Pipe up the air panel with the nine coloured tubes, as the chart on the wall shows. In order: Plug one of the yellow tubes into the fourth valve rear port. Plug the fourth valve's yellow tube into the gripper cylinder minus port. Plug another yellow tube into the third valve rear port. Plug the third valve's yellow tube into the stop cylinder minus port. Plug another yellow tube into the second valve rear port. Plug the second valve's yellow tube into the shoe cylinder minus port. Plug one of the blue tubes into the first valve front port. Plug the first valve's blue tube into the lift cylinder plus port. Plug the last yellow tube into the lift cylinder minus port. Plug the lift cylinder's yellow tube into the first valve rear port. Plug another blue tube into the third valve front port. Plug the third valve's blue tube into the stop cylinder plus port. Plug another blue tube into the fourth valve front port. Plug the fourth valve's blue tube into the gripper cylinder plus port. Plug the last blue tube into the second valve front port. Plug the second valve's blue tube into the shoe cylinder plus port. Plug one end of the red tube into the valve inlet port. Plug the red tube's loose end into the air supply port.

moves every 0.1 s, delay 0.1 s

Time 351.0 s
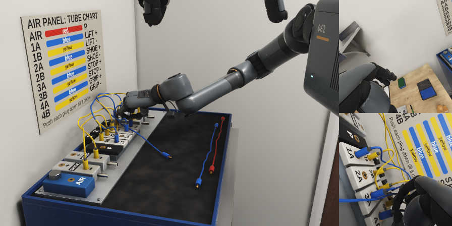C521 R465598500465580549406467488000t515539605i525553607m506544568r487542560e581558525 L510503329499600500600501498096t517513622i529394623m506393625r482393621e610483293

R502515502t503508498i499490497m500500498
R502511502t503508497i499489496r500501499
R502507502
R501503501t504509496i499488494m500500498r500501498
R501500501
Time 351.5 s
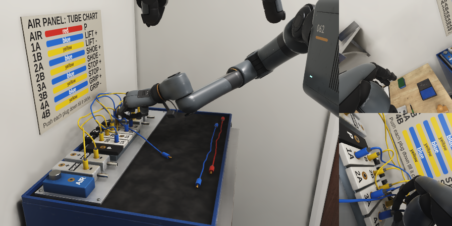C521 R465597500466581549406468488000t515539606i524553608m506545566r487542558e581557525 L510503329500600500600500498096t517513622i529394623m506393625r482393621e610483293

R501498501
R502498501m500500499
Ri499489493
R501499500t503510495i499489493
hold
hold
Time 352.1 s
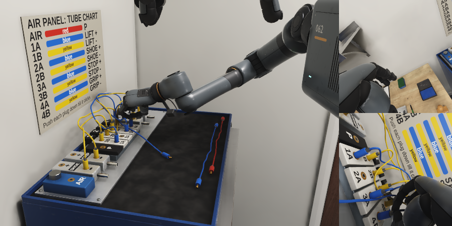C521 R465597500467581549406469488000t516540606i524551608m506545564r486543557e581557525 L509503329500600500600500498096t517513622i529394623m506393625r482393621e610483293

Rt503508496i499491494m500500501
R501501501t502501499i500499498m500499505r500498504
R502499498t502493501i501508500m500499509r500497507
R504497493t501491501i501511500m500501507r500499506
R505492489499500499500t502490501i501511500m500501508r500500506
R506486487497499498500t500494501i500506501m500500505r500500504
R507478483493497497500t500498501i500501501m500499503
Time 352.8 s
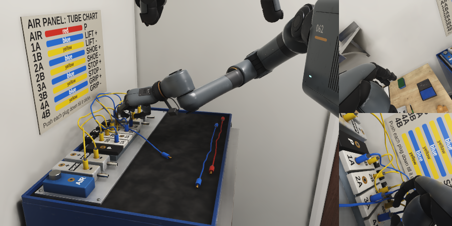C521 R467594497468582548405470489007t517531607i525563608m506545574r487541565e581557525 L510503329500600500600500498096t517513622i529394623m506393625r482393621e610483293

R510472479490495494500t500501500e498483509
R515478476486494491500m500500499e499481510
R520491475483492488500
R524501476481491486500
R525505475479491485500
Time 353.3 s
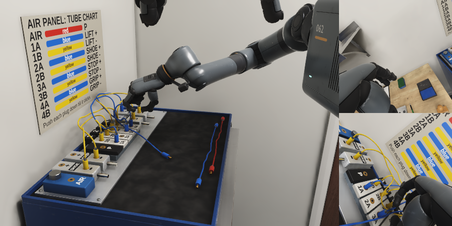C521 R475586483478595523403481484006t518531607i525562609m506544575r487540567e582549529 L510503329500600500600500498096t517513622i529394623m506393625r482393621e610483293

R526508474479491484500
R526509474480491484500
R524511476481491484500
R522514478482491485500
R515521484485493487500
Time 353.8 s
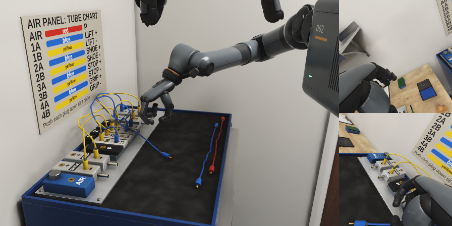C521 R490591467506598484404501471006t518531607i525562609m506544575r487540567e586544533 L510503329500600500600500498096t517513622i529394623m506393625r482393621e610483293

R507530492489495490500
R501532498493496493500
R499528500495497495500
R499518500497499496500
R500508500
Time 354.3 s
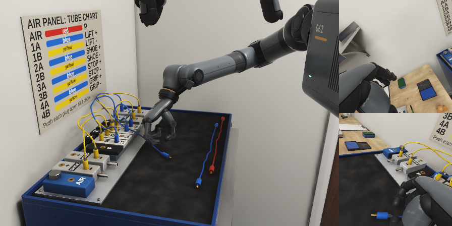C521 R493606464523592469408510462006t518531607i525562609m506544575r487540567e584549530 L509503329500600500600500498096t517513622i529394623m506393625r482393621e610483293

R501501500500500500500
hold
hold
R500503498500498500500
R501507493500496500500
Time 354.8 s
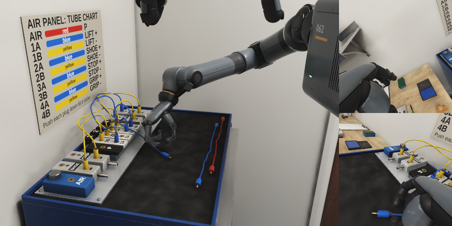C521 R494607464524592469408511462006t518531607i525562609m506544575r487540567e583549530 L510503329500600500600500498096t517513622i529394623m506393625r482393621e610483293

R502509491499495501500
R503510491499495501500
R503509493500496500500
R501507497
R500507499
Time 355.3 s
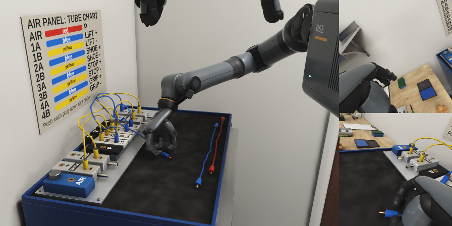C521 R495612460526592470412510454006t518531607i525562609m506544575r487540567e582552528 L510503329500600500600500498096t517513622i529394623m506393625r482393621e610483293

R500507500
R500505500
hold
hold
Rt500499500i500499500
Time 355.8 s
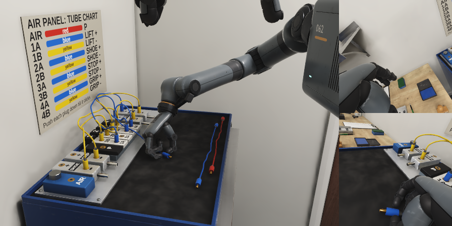C521 R495614460526592470412510454006t518531607i525562609m506544575r487540567e581554527 L510503329500600500600500498096t517513622i529394623m506393625r482393621e610483293

R500501500t500503500i500495500
hold
Rt500504500i500495500
Ri500495500
Rt500500499i500498499
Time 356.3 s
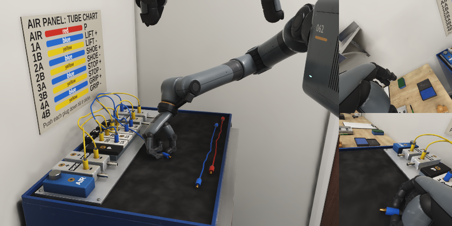C521 R495614460526592470412510454002t518533607i525558610m506544575r487540567e581554527 L510503329500600500600500498096t517513622i529394623m506393625r482393621e610483293

Rt500503498i500496497m500500497r500500497
Rt500504498i499495497
Rt500504499i500496498m500500497r500500497
R500498500t500502500i500497499m500500497r500500497
R500495500m500500497
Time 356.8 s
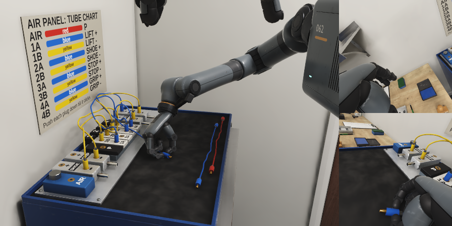C521 R495614459526592470412510454001t517533607i525556609m506544572r487540564e581554527 L510503329500600500600500498096t517513622i529394623m506393625r482393621e610483293

R500492500m500500497r500501498
R500491500
R500488501
R500484501
R500484500
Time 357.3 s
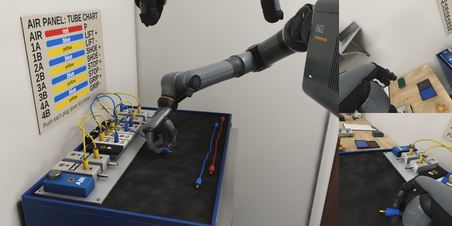C521 R495609460526592470412510454002t517532607i525556609m506544569r487541561e581552528 L510503329500600500600500498096t517513622i529394623m506393625r482393621e610483293

R500487500
R500493500
R500498500
hold
hold
R495489499502499503500t501504499i500497499
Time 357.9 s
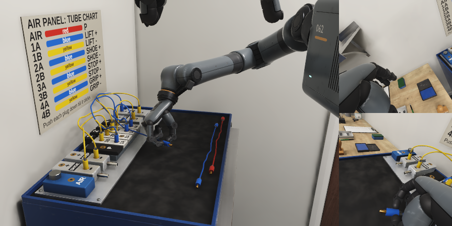C521 R495605460526592470412510454002t517532607i525556609m506544569r487541561e581550529 L510503329500600500600500498096t517513622i529394623m506393625r482393621e610483293

R488477497505498506500m500500499r500500499
R481466494508497509500i500496498m500500498
R475461492510496511500r500501498
R467467490512495515500
R460477488514494519500
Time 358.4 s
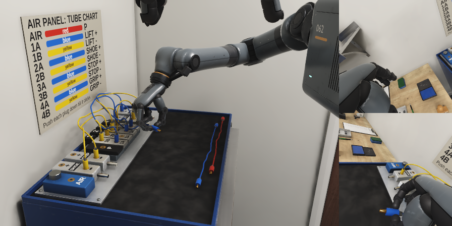C521 R484589457512598484413503450001t517533608i525556609m506544567r487542560e575547529 L510503329500600500600500498096t517513622i529394623m506393625r482393621e610483293

R457485487514494521500t501504498m500500499r500500499
R456488487514494522500t501505498i500495498r500500499
R455489487514494523500t501506497i500494497m500501498r500500498
R455489487514493523500m500501498r500501498
R454490487513493523500t501508497i499493496
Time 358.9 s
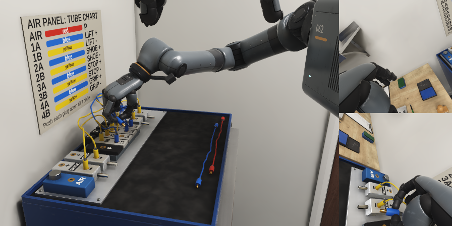C521 R461582453478597508421488440001t517533608i525556609m506544566r487542558e559549519 L510503329500600500600500498096t517513622i529394623m506393625r482393621e610483293

R454492488512494524500m500500499
R457495489511494523500
R462501491509495520500t502508497m500500499
R473513496507496516500
R484525500505497512500
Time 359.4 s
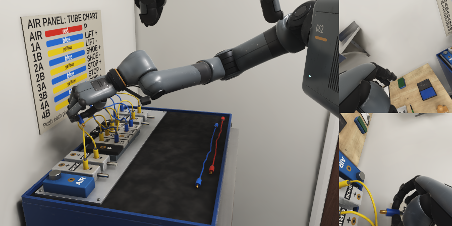C521 R434577447439575525438473426000t516534607i525555609m506545564r486543557e549554507 L510503329500600500600500498096t517513622i529394623m506393625r482393621e610483293

R491532502503497510500
R494532504502498508500
R495528504502499506500
R496524502502499505500t502507497
R497514501t502506498i500494497
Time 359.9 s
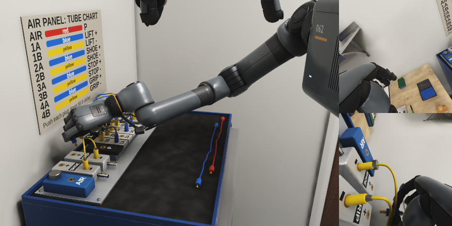C521 R429593448427564526445470422000t516534607i525555609m506545563r486543557e553566499 L510503329500600500600500498096t517513622i529394623m506393625r482393621e610483293

R499505501t502504498i500496498
R500500500500500501500m500500501
Rm500500502r500499501
hold
R500501501
R498504501t501506498i499495497
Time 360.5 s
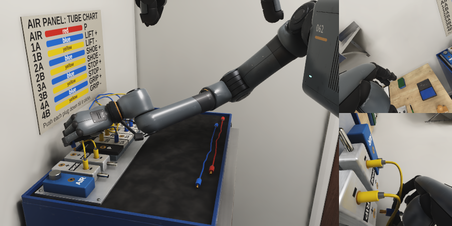C521 R429595448426562526446469421001t517533608i525556609m506545565r487542557e555569496 L510503329500600500600500498096t517513622i529394623m506393625r482393621e610483293

R497507501501500501500m500500499
R497506501r500501499
R498504501
R497502500
R497501500
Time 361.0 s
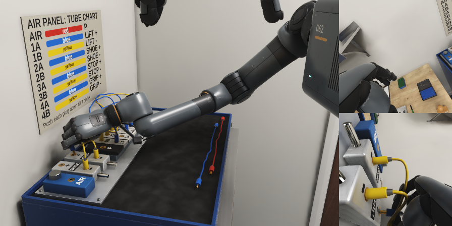C521 R427598449425561527447469421001t516533608i525555609m506545564r486543557e555570494 L510503329500600500600500498096t517513622i529394623m506393625r482393621e610483293

R498501501
R498501501
R497501500
R497502500
hold
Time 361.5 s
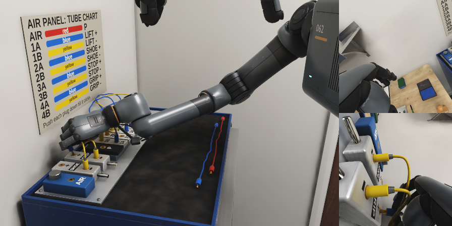C521 R426598449425561527447469421001t516533608i525555609m506545564r486543557e554570492 L510503329500600500600500498096t517513622i529394623m506393625r482393621e610483293

R500502500
R502501499
R505501499
R507501498m500500499
R507501497t502507498i499494497
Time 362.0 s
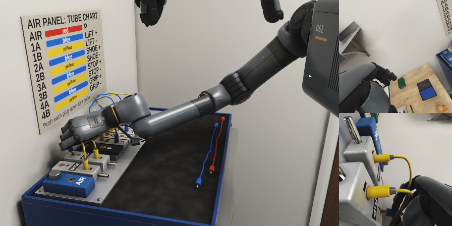C521 R426599449425561527447469421000t516534607i525555609m506545564r486543557e554571492 L510503329500600500600500498096t517513622i529394623m506393625r482393621e610483293

R506502497t503508497i500493496
R505503498i499492495
R504505498t503510496i499490495
R502507499t503511495i499489494
hold
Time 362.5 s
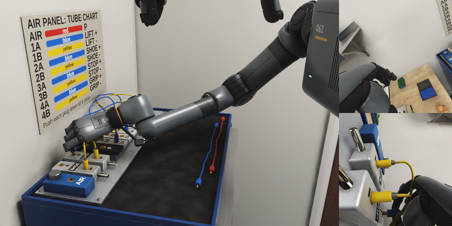C521 R429599448425561527447469421000t515534608i525556609m506545563r486543557e556572493 L510503329500600500600500498096t517513622i529394623m506393625r482393621e610483293

R501505500
hold
hold
hold
hold
R500502500t505510496i499490494m500500501
